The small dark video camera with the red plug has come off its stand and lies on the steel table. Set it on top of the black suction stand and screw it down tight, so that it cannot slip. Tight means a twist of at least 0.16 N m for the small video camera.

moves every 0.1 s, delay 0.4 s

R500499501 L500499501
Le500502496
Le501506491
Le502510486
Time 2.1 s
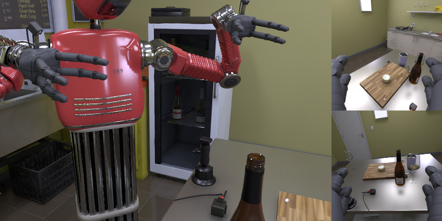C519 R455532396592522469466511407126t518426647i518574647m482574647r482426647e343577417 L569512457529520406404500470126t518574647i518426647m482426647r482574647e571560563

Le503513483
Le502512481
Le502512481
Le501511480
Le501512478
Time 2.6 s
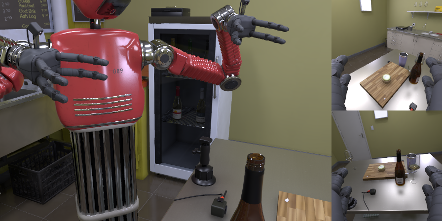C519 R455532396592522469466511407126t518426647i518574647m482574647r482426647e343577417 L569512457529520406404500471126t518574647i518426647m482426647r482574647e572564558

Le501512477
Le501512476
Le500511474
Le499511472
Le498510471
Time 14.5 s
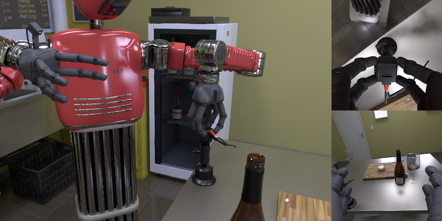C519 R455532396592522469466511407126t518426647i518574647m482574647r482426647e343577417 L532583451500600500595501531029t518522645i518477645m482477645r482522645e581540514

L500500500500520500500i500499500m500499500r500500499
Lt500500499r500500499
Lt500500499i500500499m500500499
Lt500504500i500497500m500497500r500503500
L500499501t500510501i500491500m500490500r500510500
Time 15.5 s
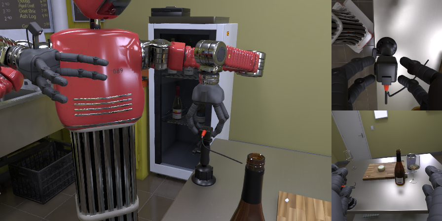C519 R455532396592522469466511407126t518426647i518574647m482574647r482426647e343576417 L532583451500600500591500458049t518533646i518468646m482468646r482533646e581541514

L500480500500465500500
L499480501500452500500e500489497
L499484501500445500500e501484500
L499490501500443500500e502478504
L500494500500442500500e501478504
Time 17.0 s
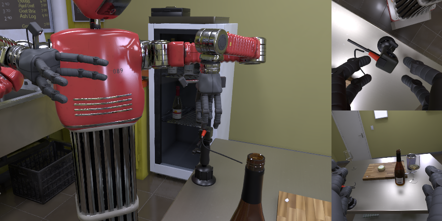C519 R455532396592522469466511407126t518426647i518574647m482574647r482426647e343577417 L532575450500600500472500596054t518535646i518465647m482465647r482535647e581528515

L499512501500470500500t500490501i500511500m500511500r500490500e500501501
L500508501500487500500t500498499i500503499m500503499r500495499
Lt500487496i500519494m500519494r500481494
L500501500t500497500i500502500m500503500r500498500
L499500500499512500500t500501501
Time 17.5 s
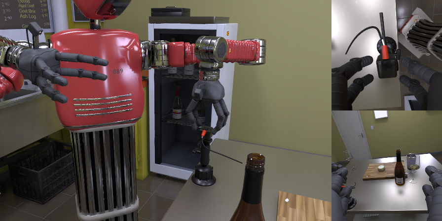C519 R455532396592522469466511407126t518426647i518574647m482574647r482426647e343576417 L532581451500600500410500544040t518528647i518472647m482472647r482528647e582530515

L499501501499527500500t500487496i500520494m500520494r500479494
L500502501500542500500t500473488i500539480m500538480r500460480
L500502501501552500500t500469484i500544474m500544474r500455474
L500502501500557500500t500473487i500540478m500540478r500460478e500500500
L500501501500559500500t500474488i500539480m500538480r500461480
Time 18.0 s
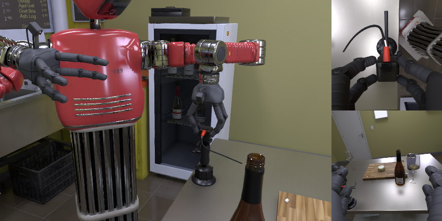C519 R455532396592522469466511407126t518426647i518574647m482574647r482426647e343576417 L532583450500600499417500555032t518524646i518476646m482477646r482524646e582531515

L500501501500559500500t500475489i500538481
L500501501500558500500
L500501501500558500500
L500501501500560499500e500499499
L500501501500560499500
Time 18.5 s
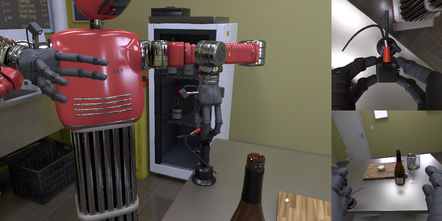C519 R455532396592522469466511407126t518426647i518574647m482574647r482426647e343576417 L532583450500600500499500600029t519522645i518477645m482478646r482523645e582531515

L500501501500559500500
L500501501501558500500
L500501501500559499500
L500501501500557499500t500483493i500527489m500526489r500473489e499500498
L500501501500552500500t500496499i500507499m500507499r500493499
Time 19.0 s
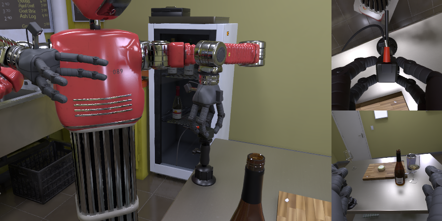C519 R455532396592522469466511407126t518426647i518574647m482574647r482426647e343577417 L532583450500600499584501554029t519522645i518477645m482478646r482523645e582532516

L500500501500541500500t500501500i500500501m500500501r500500501
L500500501500524500500i500499500m500499500r500500499
Lr500500499
Lt500500499i500500499m500500499
L500500500t500503500i500497500m500497500r500503500
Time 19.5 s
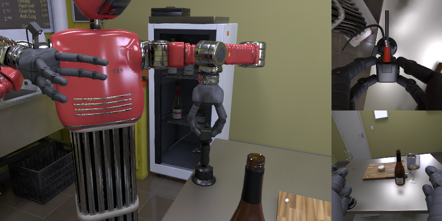C519 R455532396592522469466511407126t518426647i518574647m482574647r482426647e343576417 L532583451500600500594500466032t519524646i518476646m482477646r482525646e582532515

Lt500509501i500492500m500491500r500508501
Lt500511501i500490500m500489500r500510501
Lt500507501i500493501m500492501r500507501
Lr500503500
hold
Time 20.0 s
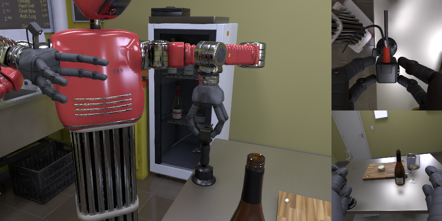C519 R455532396592522469466511407126t518426647i518574647m482574647r482426647e343576417 L532584450500600500591500459040t519528646i518472646m482473646r482528646e582533515

L500494501500494500500
L500484501500480500500
L500477501500465500500
L499478501500452500500e499490499
L499484501500445500500e499491499
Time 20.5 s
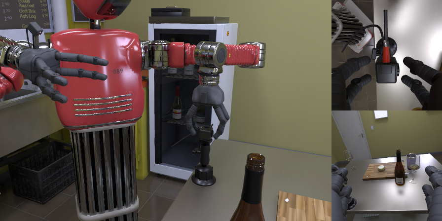C519 R455532396592522469466511407126t518426647i518574647m482574647r482426647e343576417 L532584450500600500591500459054t519535647i518465647m482465647r482535646e582533515

L500490500500442500500e499492499
L500495501500442500500
L500496501500442500500
L500497501500442500500
L500498500500442500500
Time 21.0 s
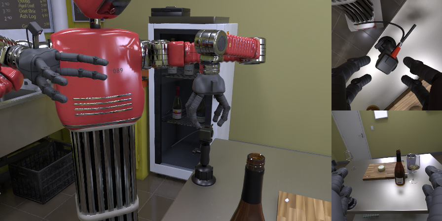C519 R455532396592522469466511407126t518426647i518574647m482574647r482426647e343577417 L532575450500600500591500541054t519535647i518465647m482465647r482535646e581528515

L500499500500442500500e500495501
L500500501500441500500
L500500501499442500500
L499504501499442500500
L499508500500443500500t500499500i500501500m500501500r500499500
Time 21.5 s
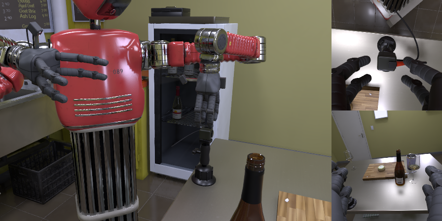C519 R455532396592522469466511407126t518426647i518574647m482574647r482426647e343576417 L532575450500600500512500599054t519535647i518465647m482465647r482535646e581527514

L499512501500446501500t500496500i500505500m500505500r500496500
L500514501500455500500t500492500i500508500m500508500r500492500e501503503
L500512501500471500500t500490500i500511500m500511500r500490500e500501501
L500508501t500498500i500504499m500504499r500497500
L500503500499497500500t500487496i500519494m500520494r500482495
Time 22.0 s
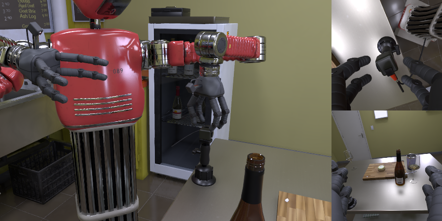C519 R455532396592522469466511407126t518426647i518574647m482574647r482426647e343576417 L532578450500600500423500563052t519534647i518466647m482466647r482534646e582528515

L500501501499501500500t500498500i500502500m500503500r500498500
L499500501500512500500t500497499i500504499m500504499r500495499
L499500501500527500500t500484494i500524491m500523491r500475491
L500502500500542500500t500471487i500542478m500541478r500458478
L500502501500552500500t500467483i500547472m500546472r500453472
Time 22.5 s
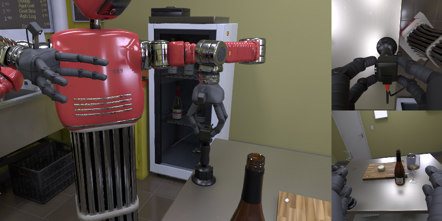C519 R455532396592522469466511407126t518426647i518574647m482574647r482426647e343576417 L532583450500600500409500541032t519524646i518476646m482477646r482525646e582529516

L500502501500557500500t500468484i500545473m500544473r500454473e499500501
L500502501500558500500t500469485i500544475m500543475r500456475
L500502501500560500500t500470485
L500502501501560499500t500471486m500542476r500457476
L500502501501559499500
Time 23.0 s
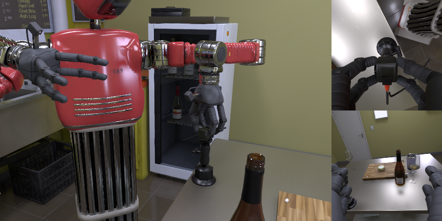C519 R455532396592522469466511407126t518426647i518574647m482574647r482426647e343576417 L532583450500600500458500591029t519522645i518477645m482478645r482523645e582530516

L500502501500559500500e501501500
L500502501500559500500
L500502501500560500500
L500502501501560500500
L500501501500558500500e500500499
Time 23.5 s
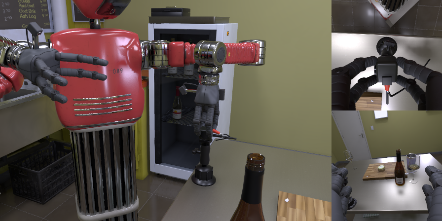C519 R455532396592522469466511407126t518426647i518574647m482574647r482426647e343576417 L532583450500600500556500583029t519522645i518477645m482478645r482524645e582530515

L500501501500557499500t500480492i500531487m500530487r500470487
L500501501500552499500t500495498i500508498m500508498r500492498
L500501501500542500500t500501500i500500501m500500501r500500501
L501501501500524500500i500499500m500499500r500500501
Lr500500499
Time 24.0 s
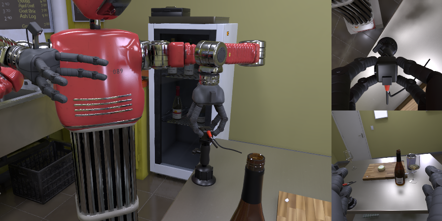C519 R455532396592522469466511407126t518426647i518574647m482574647r482426647e343577417 L532583450500600500600500496029t519522645i518477645m482478645r482524645e582531515

Lt500501500m500500499r500500499
Lt500504500i500498500m500498500r500503499
Lt500509500i500492500m500490500r500508500
Lt500509501i500489501m500487501r500509501
Li500493501m500490501r500506501
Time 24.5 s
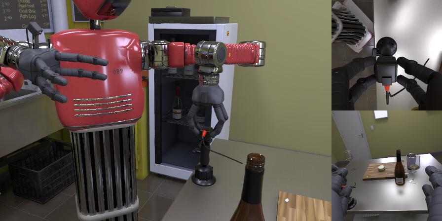C519 R455532396592522469466511407126t518426647i518574647m482574647r482426647e343577417 L532584450500600500591500459034t519524645i518474646m482476645r482526645e582531516

L499498500m500496501
hold
L500492500500491500500m500501500
L500482501500477500500
L500477501500462500500e499489499
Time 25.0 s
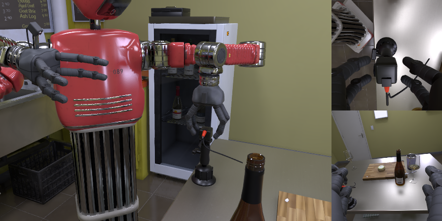C519 R455532396592522469466511407126t518426647i518574647m482574647r482426647e343577417 L532584451500600500591500459053t519534646i518465647m482464646r482534646e582532515

L499478501500450500500e499487499
L499485501500445500500
L500492501500443500500
L500495500500442501500
L500497500500441501500
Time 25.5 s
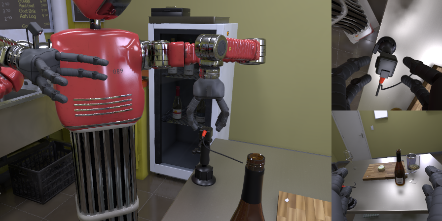C519 R455532396592522469466511407126t518426647i518574647m482574647r482426647e343576417 L532577450500600500600500506053t519534646i518465647m482465647r482534646e582528515

L499498501500441500500e500495501
L500499501500443500500
L500498501500443500500
L500500501500442500500
L500501501500442500500e500499501
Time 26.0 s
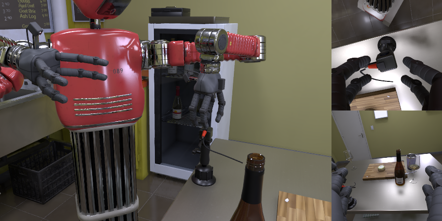C519 R455532396592522469466511407126t518426647i518574647m482574647r482426647e343576417 L532575450500600500547500588054t519534646i518465647m482465647r482534646e581526515

L499505500500442500500
L500508500500442500500t500499500i500502500m500502500r500499500
L500512500500447500500t500495500i500505500m500505500r500495500e501501502
L500514501499456500500t500492500i500509500m500508500r500492500
L499512502499474500500t500490500i500511500m500510500r500489500
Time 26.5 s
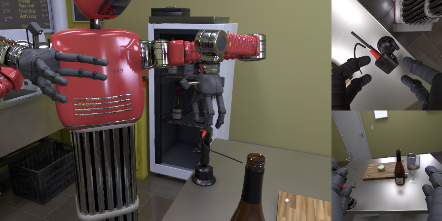C519 R455532396592522469466511407126t518426647i518574647m482574647r482426647e343577417 L532576451500600500450500587054t519534646i518465647m482465647r482534646e581526515

L499508501500490500500t500497500i500505499m500505499r500495499
Lt500486496i500522493m500522493r500479493
L500501500500503500500t500475489i500537482m500537483r500463483
L500500501500515500500t500466482i500547471m500546472r500453472
L500500501500529500500i500546473m500544474
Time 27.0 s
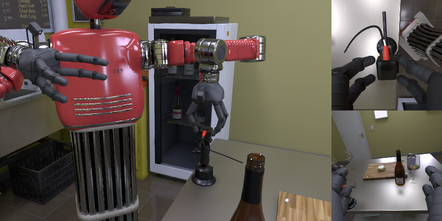C519 R455532396592522469466511407126t518426647i518574647m482574647r482426647e343576417 L532583451500600500409500541035t519525646i518474647m482474646r482526646e582527516

L500501500500543500500t500469484i500545473m500543474r500455473
L500502501500553500500i500545474m500543475r500456474e501501502
L500502501500558500500t499470485
L500502500500559500500
L500502500500559500500
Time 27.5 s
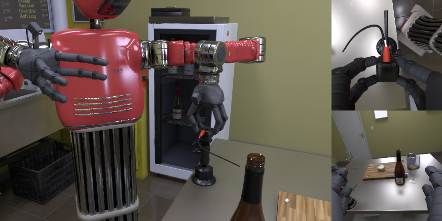C519 R455532396592522469466511407126t518426647i518574647m482574647r482426647e343576417 L532583450500600500429500570029t519522645i518477645m482478645r482523645e582528515

L500502501500559500500e500502501
L500502501501558500500
L500502500501559500500
L500502500500558500500e500502500
L500502501500558500500
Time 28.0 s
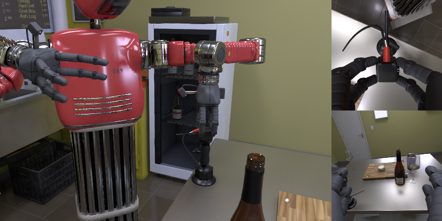C519 R455532396592522469466511407126t518426647i518574647m482574647r482426647e343576417 L532583451500600499523501597029t518522645i518477645m482478645r482523645e582529516

L500502501500559500500
L500502500501558500500e499500499
L500502501500555500500t500482493i500527489m500526489r500473489
L500501501500550499500t500498500i500503500m500503500r500497500
L500501501500538499500t500501500i500500501m500500501r500500501
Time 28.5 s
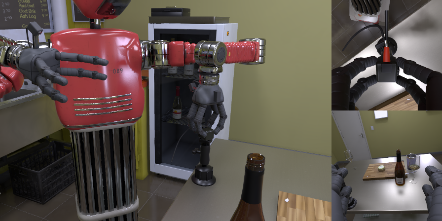C519 R455532396592522469466511407126t518426647i518574647m482574647r482426647e343576417 L532583450500600500595500530029t518522645i518477645m482478645r482523645e582530516

L500501500501520500500i500499500
Lt500500499m500500499r500500499
L500501501500501500500t500500499m500500499r500500499
Lt500504500i500497499m500497499r500504499
Lt500511501i500491500m500490500r500510500
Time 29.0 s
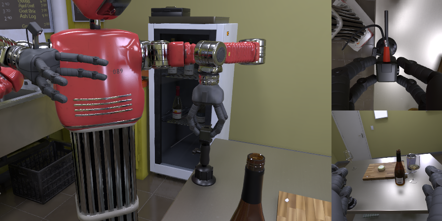C519 R455532396592522469466511407126t518426647i518574647m482574647r482426647e343576417 L532583450500600500591500459033t518524645i518475646m482476646r482525646e582530515

Lt500512502i500490501m500490501r500510501
Lt500506501i500494501r500506501
Lt500501501m500497501r500502501
hold
L500493500500493500500
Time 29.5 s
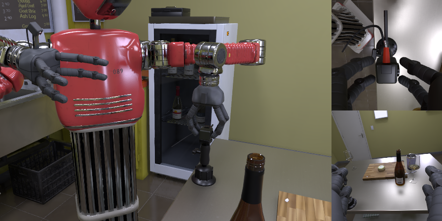C519 R455532396592522469466511407126t518426647i518574647m482574647r482426647e343576417 L532584451500600500591500458050t518533646i518467646m482468645r482533645e582530516

L500484500500480500500
L499478500500465500500
L499478501500452500500e500489501
L500483501500445500500e499489500
L500490501500442500500
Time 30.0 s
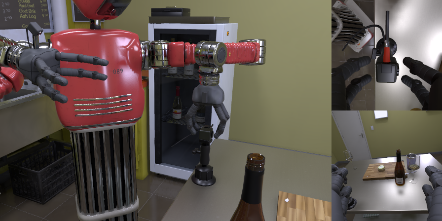C519 R455532396592522469466511407126t518426647i518574647m482574647r482426647e343576417 L532582450500600500595500469053t518535647i518465646m482465646r482535646e582529515

L500495501500442500500
L500497500500441500500
L500498501500442500500
L499499501500441500500e500496501
L499499501500442500500
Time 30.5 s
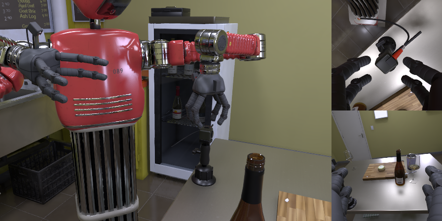C519 R455532396592522469466511407126t518426647i518574647m482574647r482426647e343576417 L532575451500600500581500559053t518534647i518465646m482465646r482535646e581525515

L500499500500442500500
L500500501500443500500
L500504501499442500500e500497503
L499508501499442500500t500499500i500501500m500501500r500499500
L500511501500446500500t500495500i500504500m500504500r500496500
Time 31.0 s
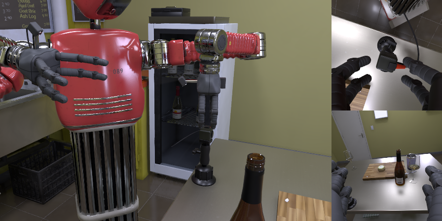C519 R455532396592522469466511407126t518426647i518574647m482574647r482426647e343576417 L532575450500600500492500600053t518534647i518465646m482465646r482535646e581524515

L500514500500454500500t500492500i500508500m500508500r500492500
L500513500500470500500t500490500i500510500m500510500r500490500
L500508501t500495500i500510500m500510500r500490500
L499503501t500495500i500505500m500505500r500495500
L500501501t500497499i500504499m500504499r500496499
